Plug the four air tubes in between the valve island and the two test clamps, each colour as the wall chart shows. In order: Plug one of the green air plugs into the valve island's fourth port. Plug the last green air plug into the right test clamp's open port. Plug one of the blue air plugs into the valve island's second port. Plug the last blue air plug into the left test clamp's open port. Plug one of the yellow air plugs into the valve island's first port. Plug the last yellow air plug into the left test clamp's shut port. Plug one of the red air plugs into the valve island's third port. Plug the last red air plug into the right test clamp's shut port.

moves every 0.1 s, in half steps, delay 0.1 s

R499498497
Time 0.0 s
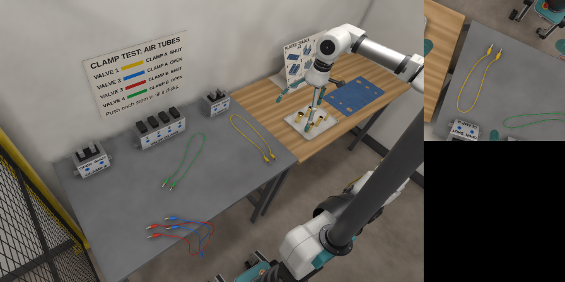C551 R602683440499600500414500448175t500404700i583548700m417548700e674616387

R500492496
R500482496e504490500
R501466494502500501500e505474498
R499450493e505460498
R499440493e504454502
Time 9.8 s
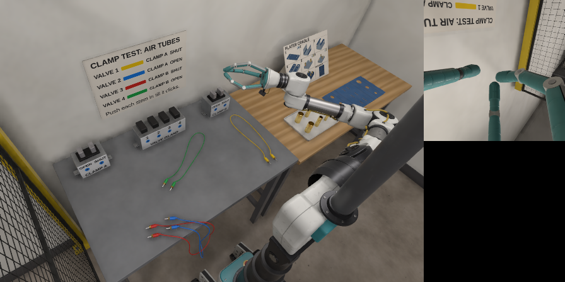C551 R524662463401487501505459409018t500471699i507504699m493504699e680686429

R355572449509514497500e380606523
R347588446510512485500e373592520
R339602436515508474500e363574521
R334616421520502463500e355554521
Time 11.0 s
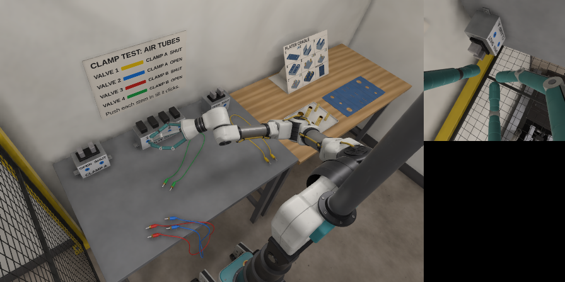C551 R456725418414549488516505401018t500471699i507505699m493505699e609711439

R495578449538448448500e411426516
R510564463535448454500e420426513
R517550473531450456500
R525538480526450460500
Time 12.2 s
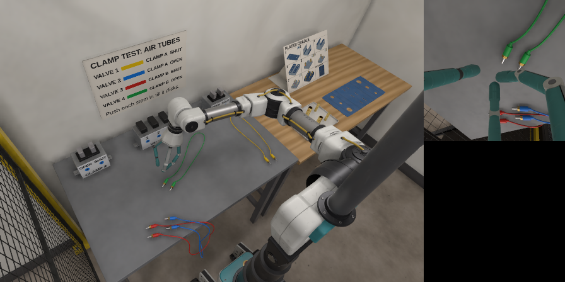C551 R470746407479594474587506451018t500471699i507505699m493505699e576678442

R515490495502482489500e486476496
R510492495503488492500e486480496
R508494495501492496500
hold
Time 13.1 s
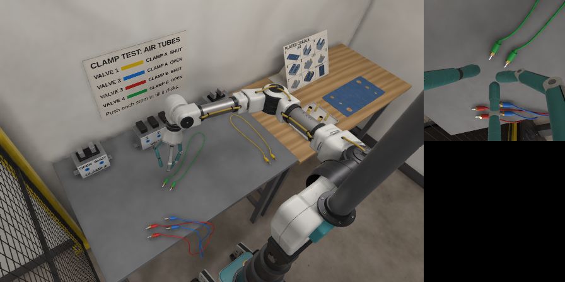C551 R474745406488595473592500461018t500471699i507505699m493505699e573673442

R499528494
R497546493
R499564494500498500500
R499576494
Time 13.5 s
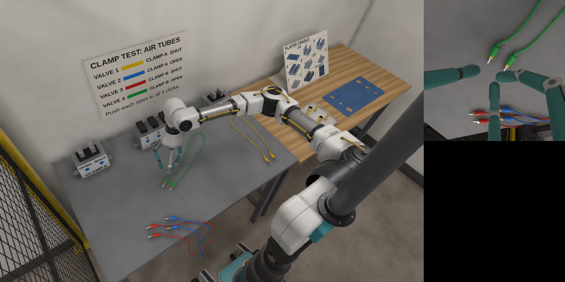C551 R473750406489596473592500462018t500471699i507505699m493505699e572675441

R501582496
R502582497e498538489
R501574498
R501566498
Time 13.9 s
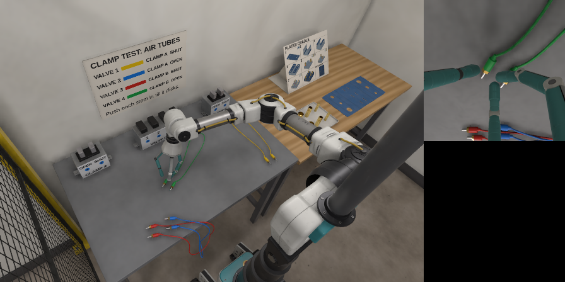C551 R474764406489595472593499462018t500471699i507505699m493505699e572682439

R499546497
R501528496
R499510497
Ri504500502
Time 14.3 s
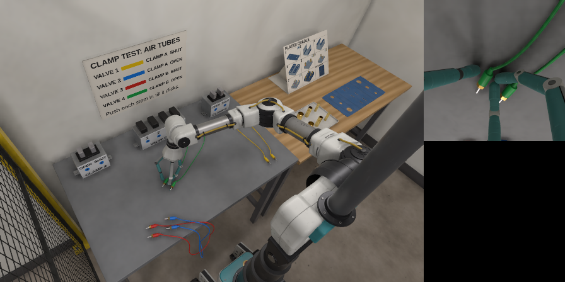C551 R474771406489595472593500462016t500472699i505504698m493505699e571686437

Rt500499501i507500503
Ri509500504
Rt500498501i511499504
Rt500503500i500499501m502499500
Rt500505500i498498501m504497500
hold
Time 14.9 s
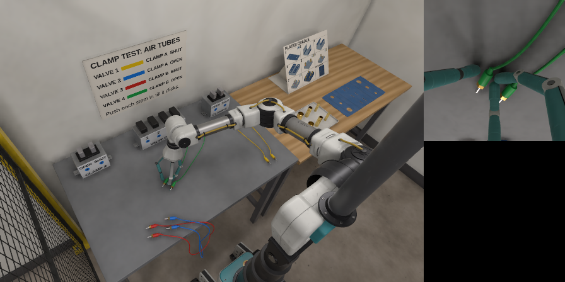C551 R473771406488596473593501462015t500472700i504504699m493504700e571686437

R502506497t500505500i498498501m505498500
R503504495t500505500
R503502495t500505500
R502500494t500505500
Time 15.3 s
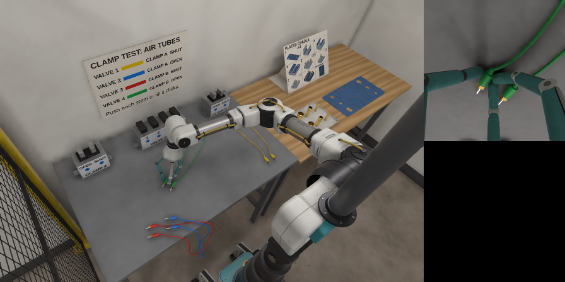C551 R473771406488596473593501462009t500477700i503502699m493502701e571686437

Rt500504499i496497499m508497497
R501498496t500509497i488493494m516492493
R501494496t500515495i480489490m523488489
R501488496t500516494i479488489m524487487
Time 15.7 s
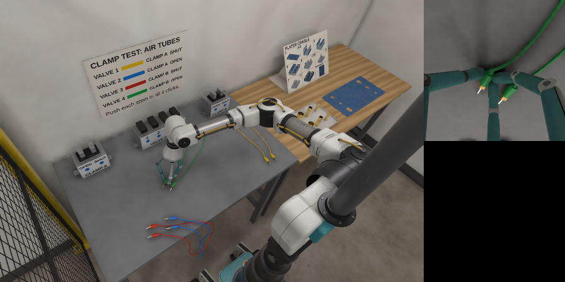C551 R474771406489596473593500462007t500479699i503501699m495502701e571686437

R501474496t500510497i485492493m518491492
R499464497
R499452497
R500444500
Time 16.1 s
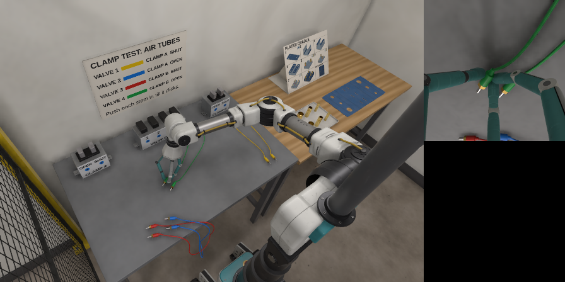C551 R473767406489596473593500462006t500480699i503501699m495501700e572685438

R501440498
R501442498
R499452497
R499466497
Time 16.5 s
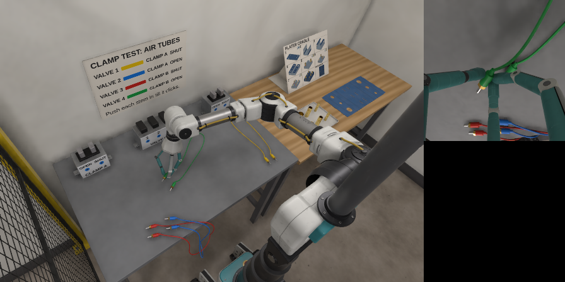C551 R474758406489596473593500462006t500480699i503501699m495501700e572680439

R499480497
hold
hold
hold
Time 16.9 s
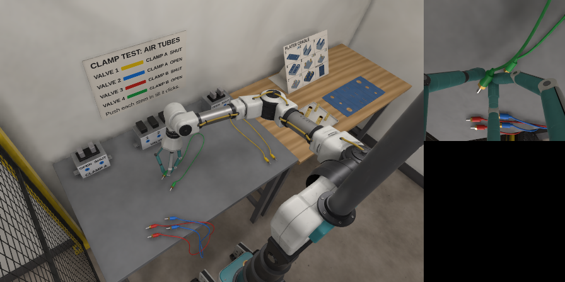C551 R474754406489596473593500462006t500480699i503501699m495501700e572678440

R499494497
R499488497e499488502
R499480497
R500474500500504500500
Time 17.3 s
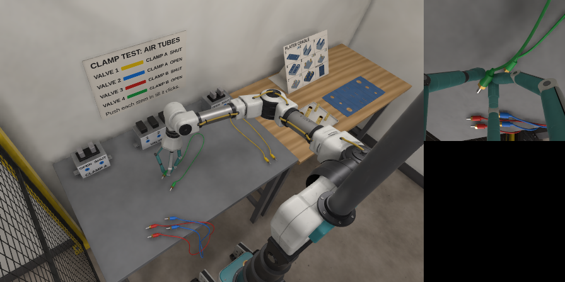C551 R474753406489596472593500462006t500480699i503501699m495501700e572678440

R505476510500514500500
R511480524500530500500
R518490542501550498500
R524496559501568498500
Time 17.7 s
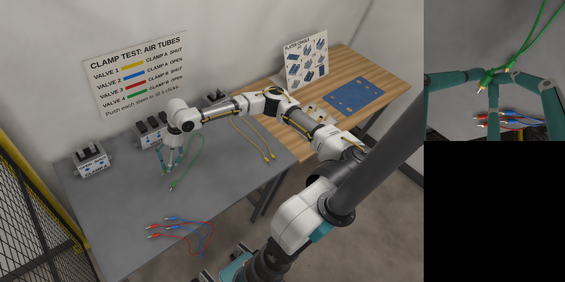C551 R474750409486596474588500452006t500480699i503501699m495501700e574676442

R529500569500580500500
R531502573502584501500e571502530
R531502573502586501500e563502524
R528504571500586500500t500511497i484491493m519491491e555504519
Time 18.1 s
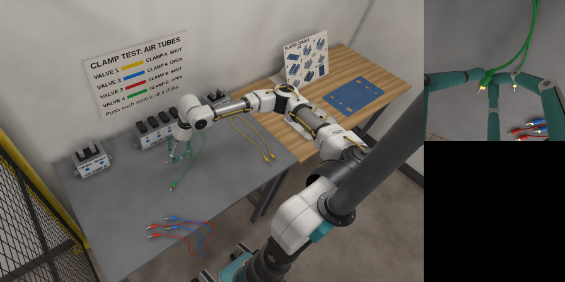C551 R479750421476596483557500418006t500480699i503501699m495501700e585676447

R525504571500586500500t500513496i482490491m521490490
R527504572500586500500t500514496i480489490m523488489
R527504572501586498500t500512496i482490491m521489490
R525504571503586499500t500511497i484491492m518491491
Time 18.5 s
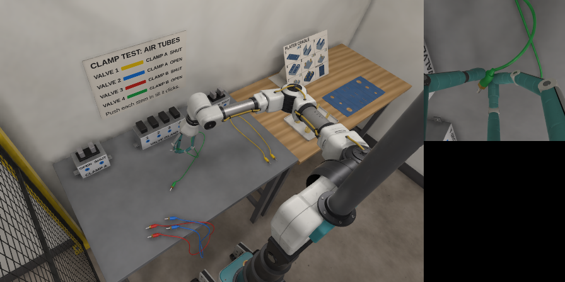C551 R483751435471596497509500400006t500480699i503501699m495501700e594677450

R522502569502586501500
R524502570502586501500t500510497i485492493m517491492
R523502572500586500500
R520506572500584500500e492504497
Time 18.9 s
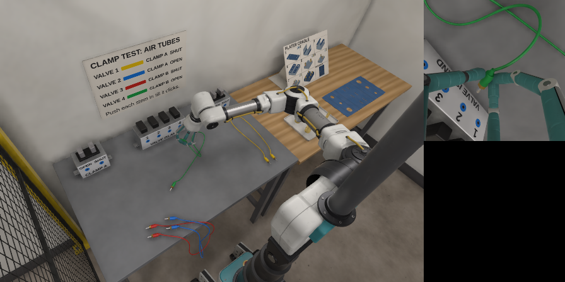C551 R488752449473596512459500409006t500480699i503501699m495501700e597679450

R509512570501572498500e483506494
R500518567503558499500e477508492
R488526559503536499500
R479528546502518501500
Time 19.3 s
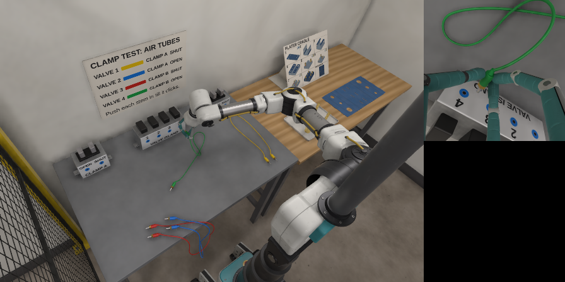C551 R490755462481596522425500433006t500480699i503501699m495501700e595681449

R480524530
R486514515
R494506506
hold
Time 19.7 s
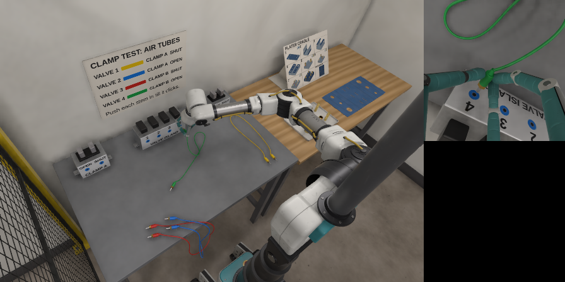C551 R487759467482596523422500437006t500480699i503501699m495501700e591682448

hold
hold
R494500501503502502500
R491502506505502503500
R490504508505502503500
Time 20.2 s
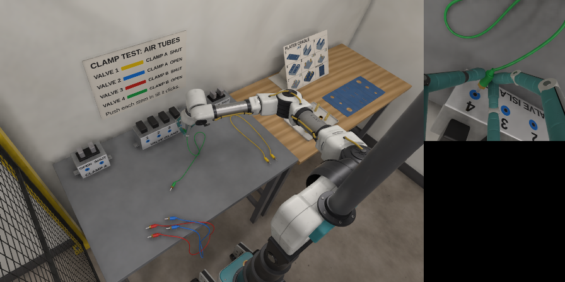C551 R486759468482595523422500437006t500480699i503501699m495501700e591683447

R492504505
R495502504
R495502504
R494502506
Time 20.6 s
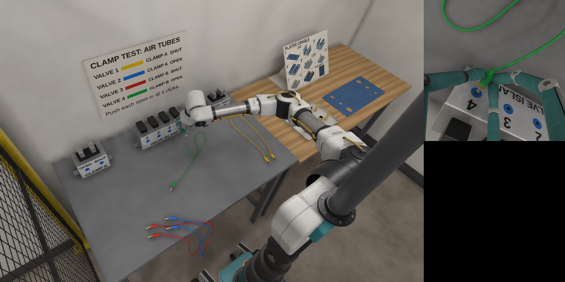C551 R485760470480595525422500438006t500480699i503501699m495501700e590684447

R492502505
R493500503
R493498503
R495496504
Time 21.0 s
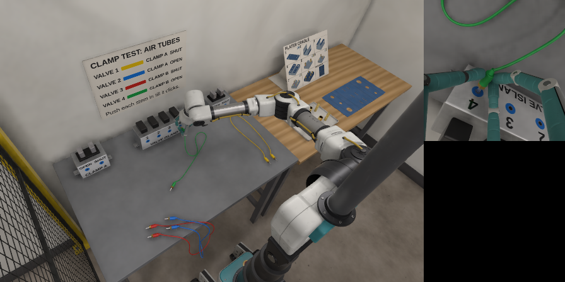C551 R484761471480595525422501438006t500480699i503501699m495501700e589684446

R495496504
hold
R497496501t500512497i483491492m519490491
Rt500513496i481489491m521489490
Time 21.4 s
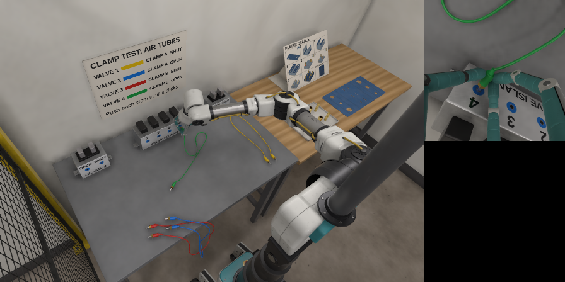C551 R483761472481595525422501438006t500480699i503501699m495501700e588684446

Rt500515495i479488489m523488488
hold
hold
R497496501
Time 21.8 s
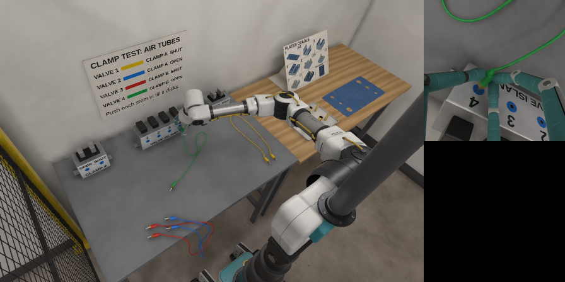C551 R483761472481595525422501438006t500480698i503501699m496501700e588684446

R496496502
R494496506
R493496507
R494496506
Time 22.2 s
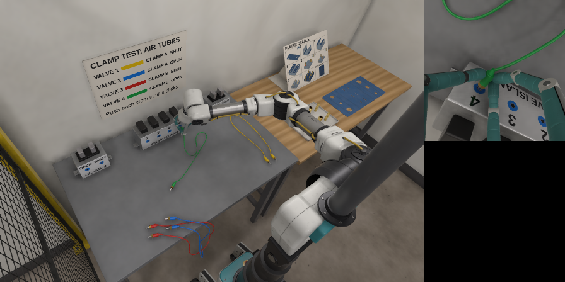C551 R483761472481595525422501438005t500480698i503501699m496501700e588684446

hold
hold
hold
Rt500493500i504503500m497503499
Rt500494500m497503500
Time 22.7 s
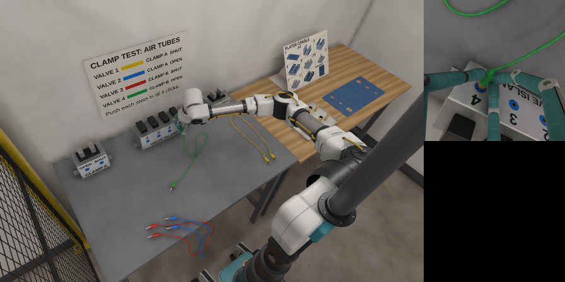C551 R482761473481595525422501438005t500480698i503501699m496501700e587684446

Rt500494500m497503500
Rt500495500m494504501
Rt500498500m492504501
Rt500501500m491503502
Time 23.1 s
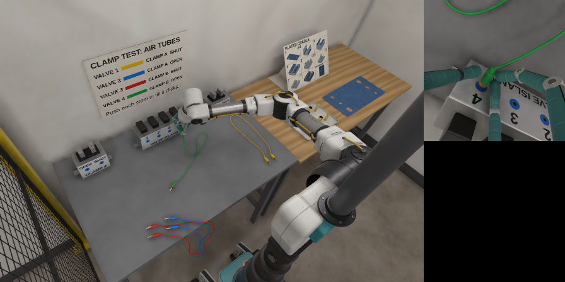C551 R482760473480595526422501438015t500473698i508504699m496503699e587684446

Rm489503503
Rm488502503
Rm488502503
Rm488502503
Rm488502503
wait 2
R501496496497488498500t500502501i496498500m504498500
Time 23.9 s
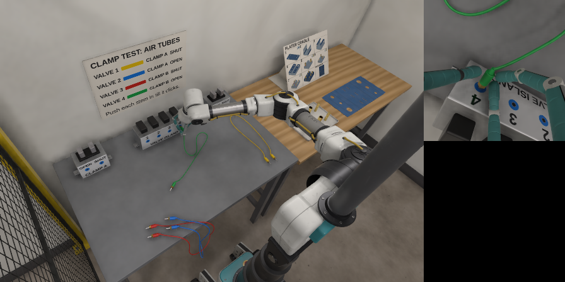C551 R482761473480595526422500437016t500474698i508504699m493503700e587684446

R505494492496476495500
R509496487493466493500t500502501i496498500m505499500
R513496484493464493500t500503501i497498500
R513496484493464493500t500504500m503499499
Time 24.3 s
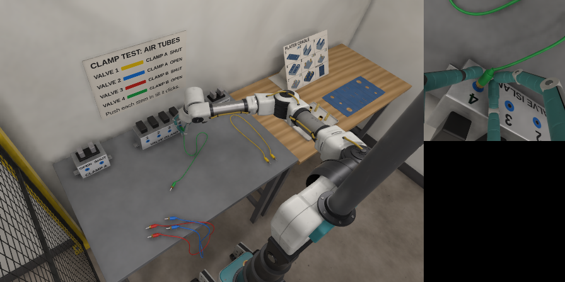C551 R483760472479595521429501429011t500476699i505503700m495502700e589683447

R510496485494468494500t500505500
R509498489496478495500t500501500i497499499m504499499
R509500494498488496500t500506498i492496496m511496496
R507500497t500512496i486492493m518492492
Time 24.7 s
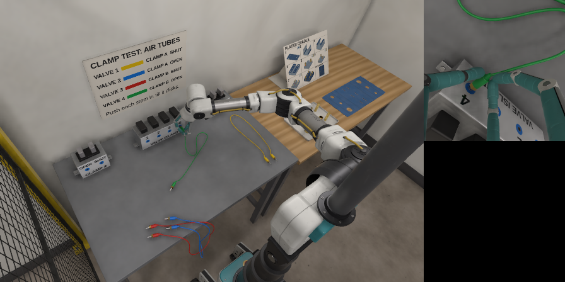C551 R485760470479597514444500417009t500478700i503502700m494501701e590681448

R503500502t500515495i482490491m523490489
R499500504t500509497i485492493m520493491
R496498507t500504499i490495496m514496495
R492496509t500505499i488494495m515495494
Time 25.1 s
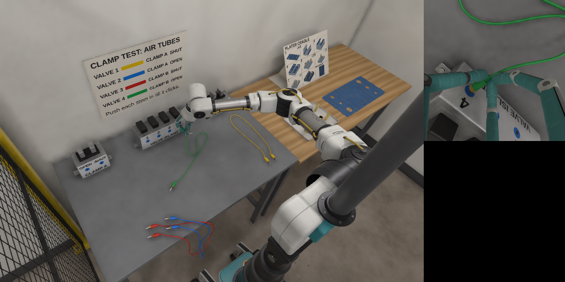C551 R486761470480597513446500416003t500483698i502501699m495499700e590681448

R491496511t500507498i486492494m517494493
R488494511t500508498i484491493m518492492e488494497
R488494511t500509497i482490491m520491491e489492498
R485492512i481489491m521490491e492492497
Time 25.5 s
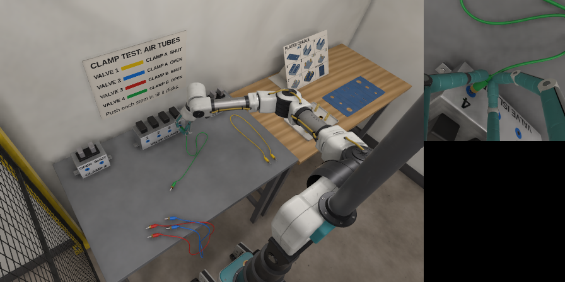C551 R486761470481597513446500416003t500484697i503502700m496500700e589681447

R488492511e494494498
R489492510t500508498
R490492508t500504499i487492494m515494493
R490490508t500502500i489493495m513495494
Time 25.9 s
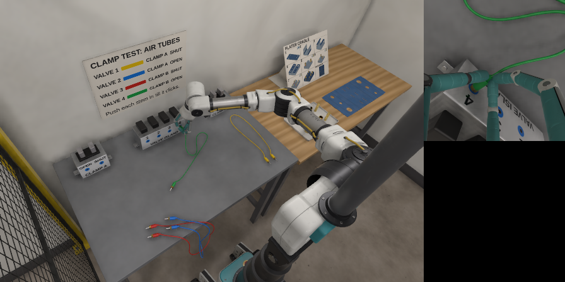C551 R485761471481597513446500416002t500485697i503502700m496500700e588680447

Rt500504499i487492494m515494493
Rt500502500i489494495m512495495
hold
R497492501
R502494494t500503500i488492495m513494494
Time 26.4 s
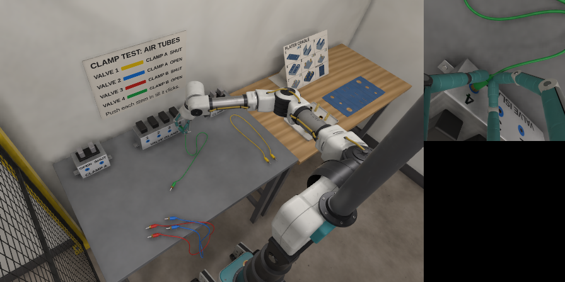C551 R484760472481597512445500416003t500485697i504503700m496501700e587680447

R503494492t500504499i486491494m515493493
Rt500503500i489493496m513495495
Ri489494495
hold
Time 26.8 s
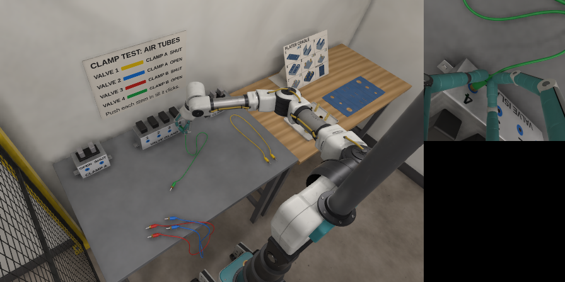C551 R485760471480597513446500416003t500484698i503501700m495499700e589680447

Rt500504499
Rt500495499i503502499m498505499
Rt500497499
Rt500497499i504502499m498505499
Rt500494500i503501500
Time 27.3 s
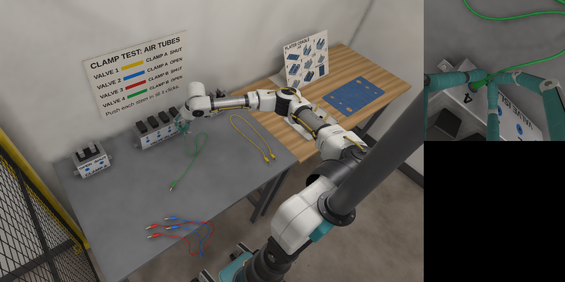C551 R485760471480597513446500416009t500481698i504504699m493502700e589680448

Rt500492501
Rt500493502
hold
hold
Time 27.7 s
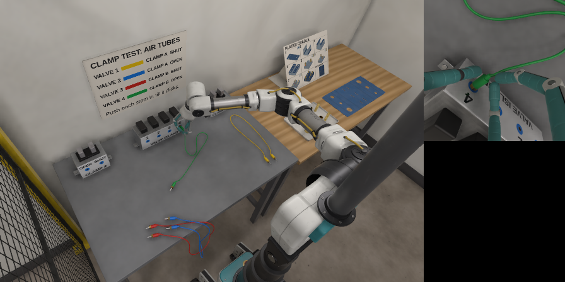C551 R485760471480597513446500416016t500473699i506504699m493505699e589680448

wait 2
R502492494
R505482489
R509464482
R515450474500496500500
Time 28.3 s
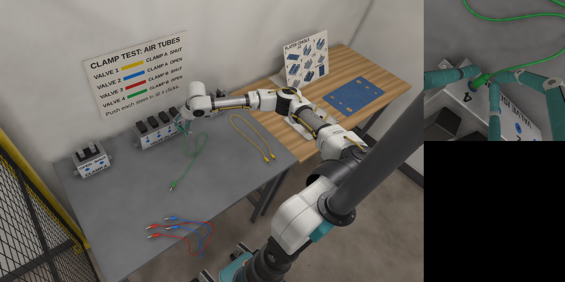C551 R485758470480597513446500416018t500471699i507505699m493505699e590680448

R513452461502484501500
R508462443502470501500
R501482422500448500500
R496494404499430502500
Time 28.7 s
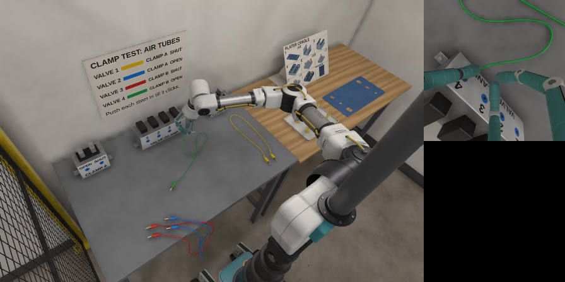C551 R487751463478597512456501410018t500471699i507505699m493505699e594677450

R491502392499418502500e508498503
R492506387499412502500
R492506387499412502500
R490506386499410502500
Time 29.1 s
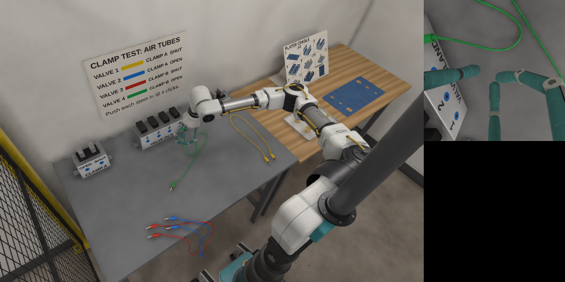C551 R486752445474597500502501400018t500471699i507505699m493505699e595677450

R490506386498412503500
R490506386498410503500
R489506388496412502500
R486506389497412501500e452500483
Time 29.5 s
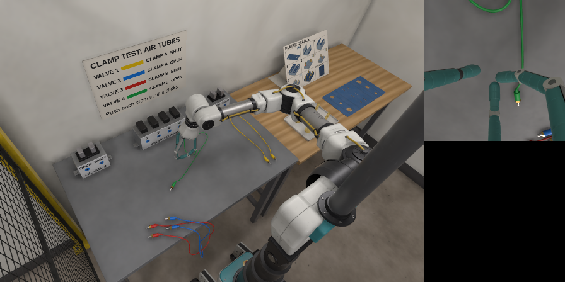C551 R484753425477596486553500415018t500471699i507505699m493505699e592678449

R487506391497416501500e446498480
R489504400497424501500
R491502425497444501500
R496502452499464502500
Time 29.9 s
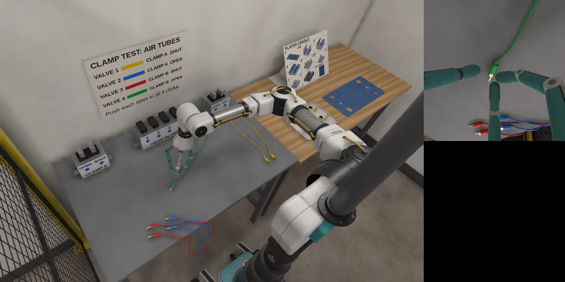C551 R483754407486596475586499450018t500471699i507505699m493505699e583678446

R498500477499482502500
hold
hold
hold
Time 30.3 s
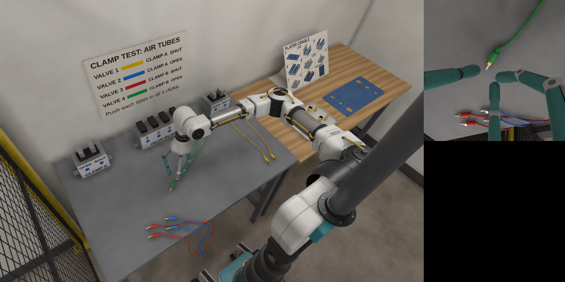C551 R482755402488596473592500460018t500471699i507505699m493505699e580678444

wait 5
R499506497501498498500
R499514497
R501538496500496500500
R501560496
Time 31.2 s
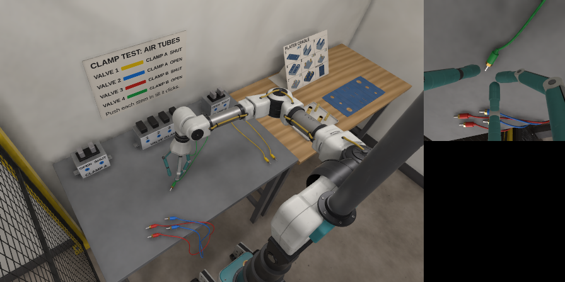C551 R482756402489596473592499461018t500471699i507505699m493505699e579679444

R501576496
R501576496
R501558496
R501538496
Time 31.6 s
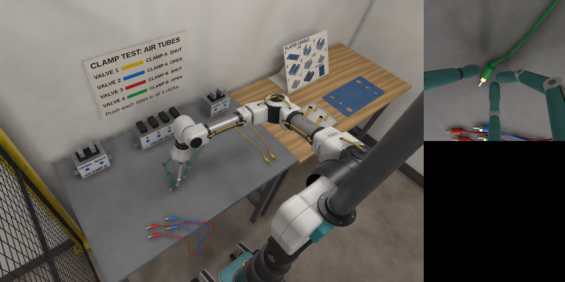C551 R483769402489595472592499462018t500471699i507505699m493505699e579685442

hold
R499506497i502500501
Rt500499500i504500502
Ri505499502
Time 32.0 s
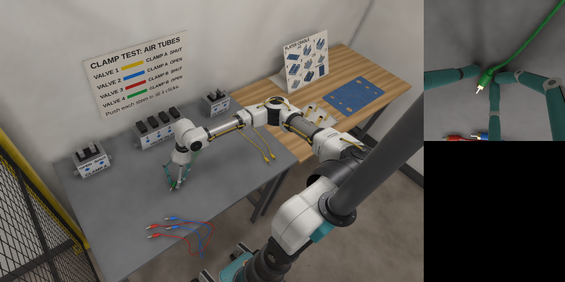C551 R483771402489595472592500462016t500472699i505504698m492505699e579687441

Rt500498501
Rt500502500i500499501m502498500
Rt500504500i498498501m504497500
R499504497501500498500t500505500m504497500
Ri498498501m505498500
R502500497t500505500
